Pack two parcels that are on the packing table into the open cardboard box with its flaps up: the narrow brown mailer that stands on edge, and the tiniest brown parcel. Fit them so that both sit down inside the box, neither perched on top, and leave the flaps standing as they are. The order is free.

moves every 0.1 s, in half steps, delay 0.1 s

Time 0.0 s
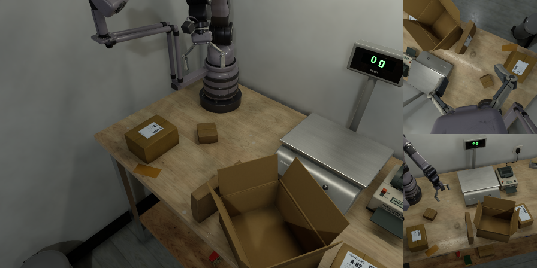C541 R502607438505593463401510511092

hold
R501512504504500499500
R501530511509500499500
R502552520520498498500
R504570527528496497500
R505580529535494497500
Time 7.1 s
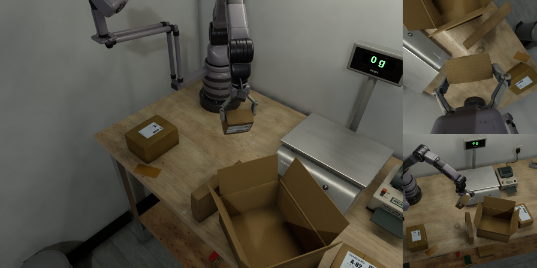C541 R527635416502599490403500476082

R541480398469496492500
R541490398471496492500
R541498396471496492500
R541506398471496492500
R537520407475496492500
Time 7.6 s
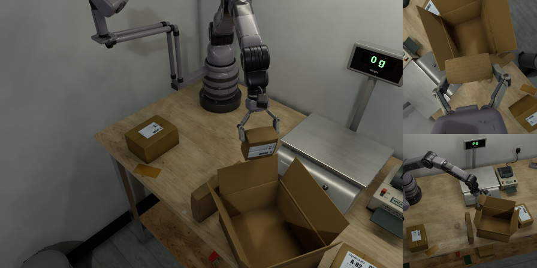C541 R538631389510593464404500472082

R531532420481496494500
R520538446489498496500
R511538472
R504524489
hold
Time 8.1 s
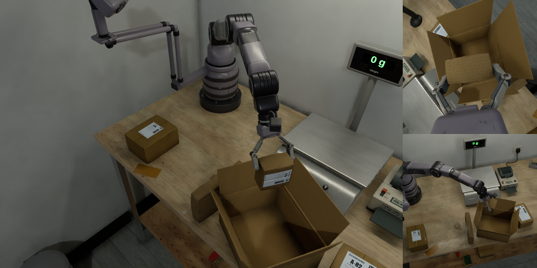C541 R544639374515587454405500470082

hold
hold
R503520499
R503542497
R506568494504500501500
R507586492506500502500
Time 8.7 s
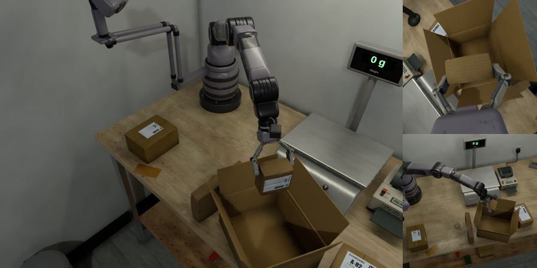C541 R544644373515587454405500470082

R507596492506500502500
R504596493504500501500
R504598495504500501500
R504598495
R501596496
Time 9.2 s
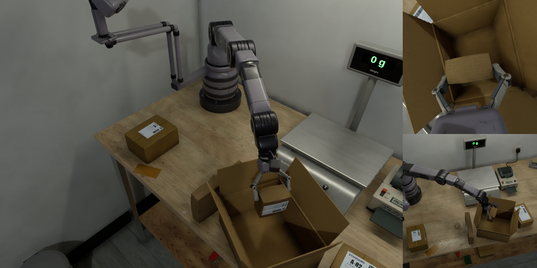C541 R546669371513590458405500470082

R501590496
R501572498
R501552498
R501534498
R500524500
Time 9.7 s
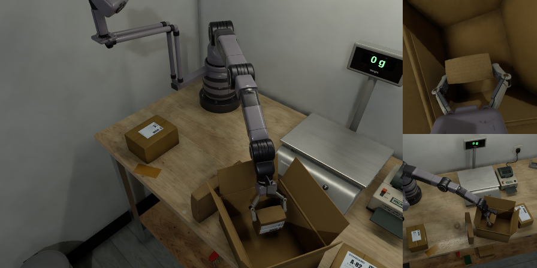C541 R546690370513590458405500470082

R500512500
hold
hold
R500500500500500500514
hold
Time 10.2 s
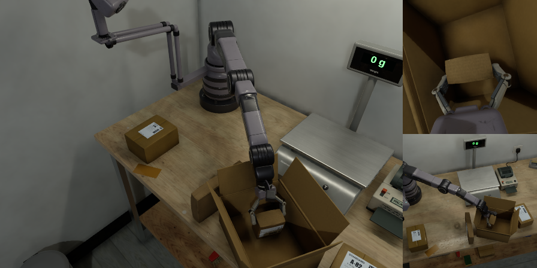C541 R546693370513590458405500470082

hold
hold
hold
hold
R500484500
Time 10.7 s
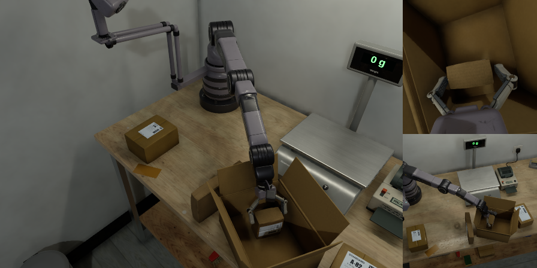C541 R546693370513590458405500470092

R499464502
R499440502
R499422504
R497402508
R497392509500500500473
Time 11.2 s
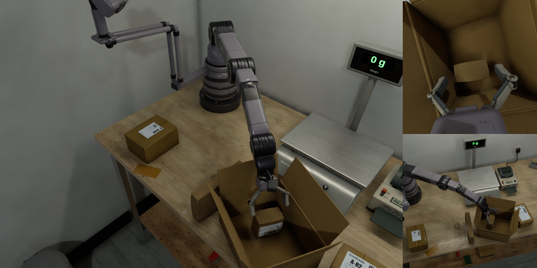C541 R546681371513590458405500470092

R496388513
R492392516
R489406528499502491500
R485426539497506482500
R482446547496512475500
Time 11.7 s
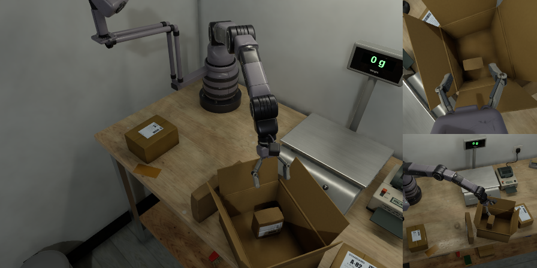C541 R544653375515589457404502471070

R484462549493518470500
R480476554491524472500
R477484558491528476500
R476492559494532481500
R476498559494536485500
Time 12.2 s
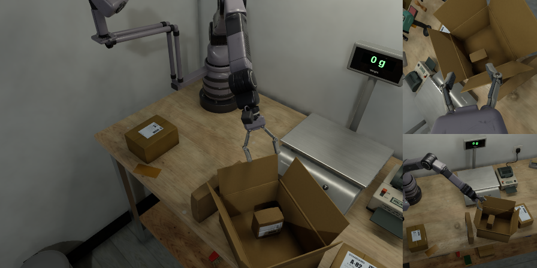C541 R539643389527580447404524488065

R473504561494538492500
R472510560496538499500
R476514553499534504500
R479518544500530506500
R478524535502530507500
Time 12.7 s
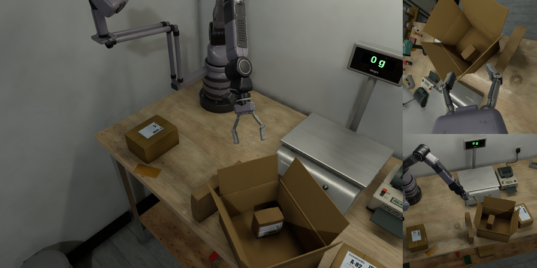C541 R532644404512576436406530518065

R477534530505530510500
R478542527508530513500
R480550515512532515500
R482554503511534516500
R485558493511536516500
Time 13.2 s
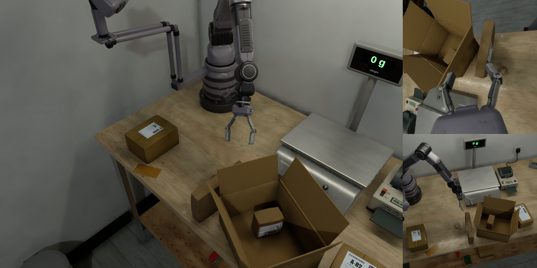C541 R526654411486579441413519546065

R488556485510536514500
R491550482511534512500
R493544483511530510500
R496534486509524505500
R499524489506516502500
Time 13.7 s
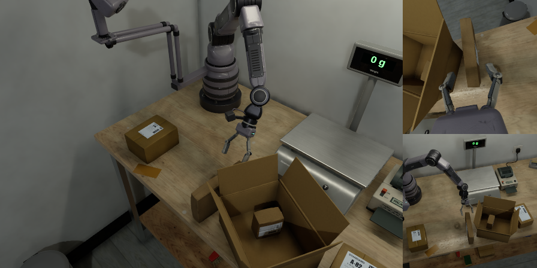C541 R523668408460581458431502572065

R499512496502508501500
hold
R500500500
hold
R499502497
R492516491
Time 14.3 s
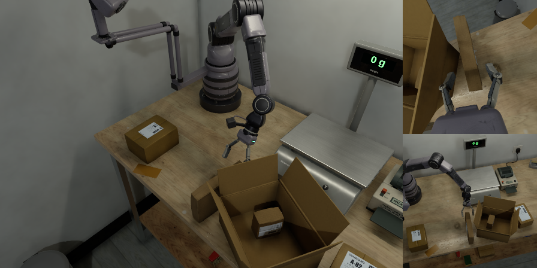C541 R523671407456582463436500577065

R484532484
R479544480
R475548479
R477540482
R483528488
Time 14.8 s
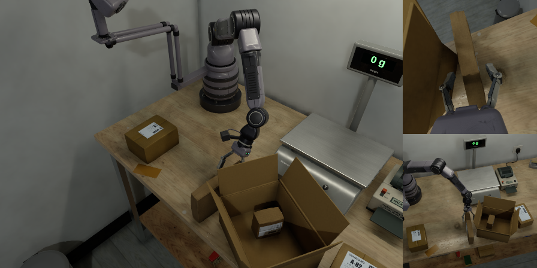C541 R518681402456582464436500577065

R492514493
R499506497
hold
R500500500500502500460
R500500500500502500460
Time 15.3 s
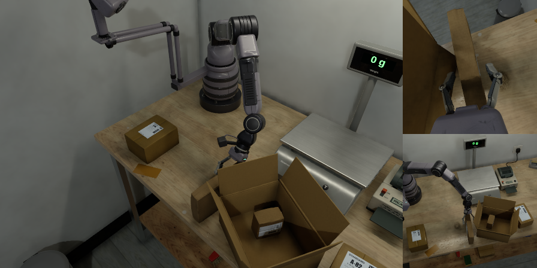C541 R516684401456582463436500577065

R500500500500500500460
R500500500500500500460
R500498500500500500460
R500498500500500500460
R500500500500500500490
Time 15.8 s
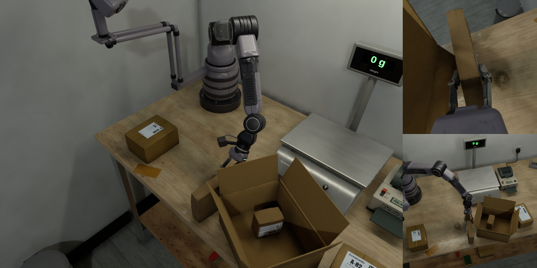C541 R516684401456582464437500578038

R500500500499500502490
R500500500499500502490
R500500500500500500500
hold
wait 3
R499482502
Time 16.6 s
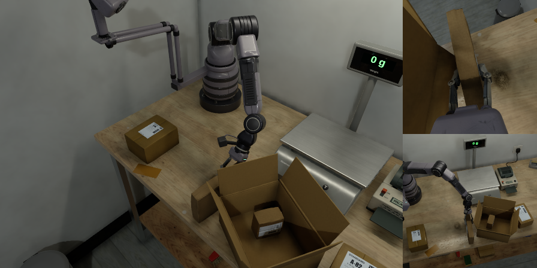C541 R516684401456582464437500578038

R496462505
R494438513
R493422527
R493412540
R492410550500498500500
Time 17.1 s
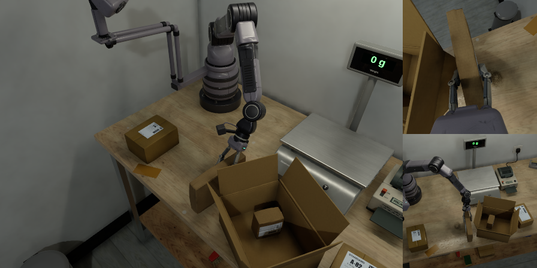C541 R515672404456582464437500577038

R491416552499490502500
R492424550499480504500
R494432544497470503500
R494436538497466503500
R495438534494464504500
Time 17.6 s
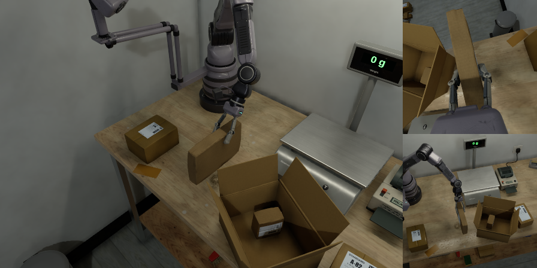C541 R513650417460581456426500568038

R496438532492464506500
R497436528492466506500
R497436522492466506500
R501436511488466504500
R505436497486466504500
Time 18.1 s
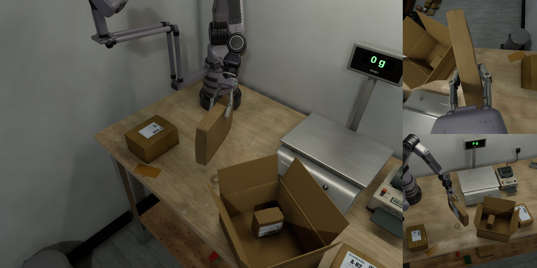C541 R512633425474576440408500540038

R509444478486466504500
R515454454486466504500
R519472437489464501500
R521486425492464499500
R520494422494466500500
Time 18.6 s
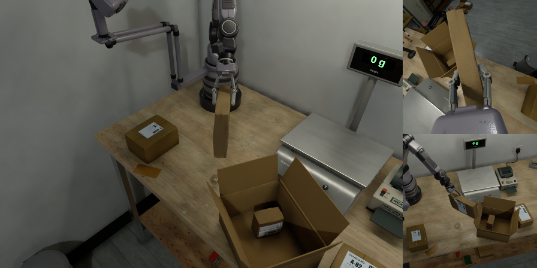C541 R515621417494567426400500508038

R522496423498468499500
R523498419500466500500
R523498413502464501500
R526498403504466501500
R527500399506470502500
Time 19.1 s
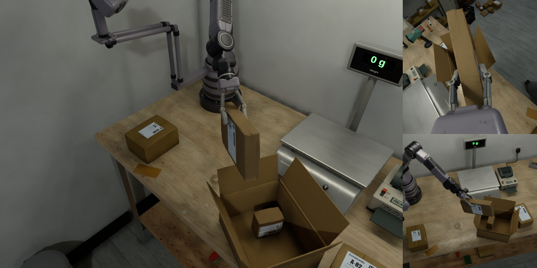C541 R521620396519566427403500475038

R526506403509480503500
R523514413511492504500
R519524424513502504500
R516538440516510508500
R512546458516514508500
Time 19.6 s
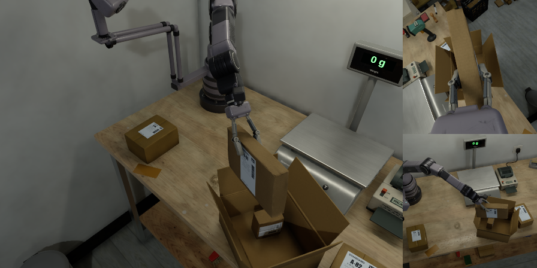C541 R528623372526574438408500461038

R509542473509512503500
R504530487502506501500
R502514494
hold
hold
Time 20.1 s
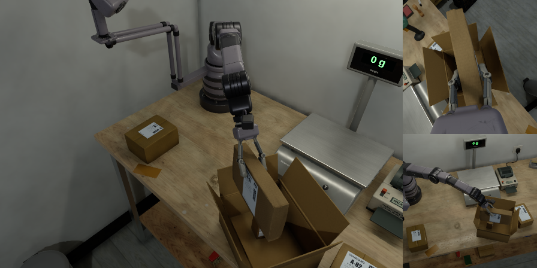C541 R529633365519580443405500469038

R499516496
R501536492
R504560489504500501500
R504574487506500502500
R504586489
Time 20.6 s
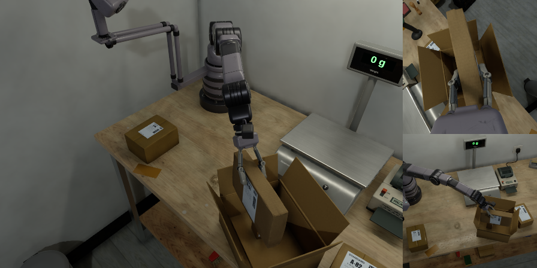C541 R530640364518581444405500469038

R503588492
R501590496
R500590500
R500590500
R500584500
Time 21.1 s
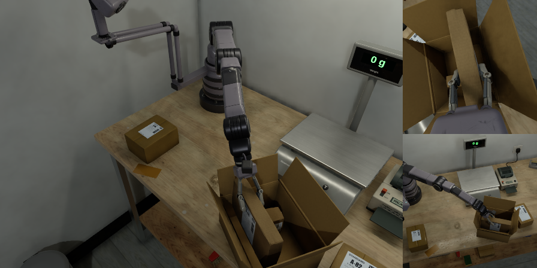C541 R530665362518582445405500469038

R500570500
R500552500
R500534500
R500522500
hold
